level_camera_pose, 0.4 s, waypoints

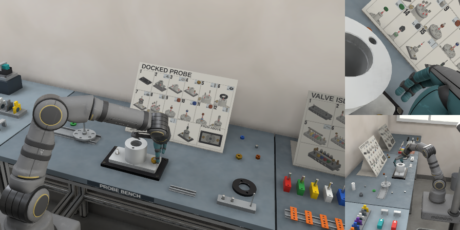R 18 698 960, 1 100 -1, 26 0 97, 50, tips 7 0 104, 20 63 105, 6 63 105. Base. Camera 1592, 5 48 87, 100 -9 0
R504674490501600499526500597050t500500500i500500500m500500500 B500500500

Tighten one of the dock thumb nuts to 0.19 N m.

R504675486500600500527500596028t526523498m500501499
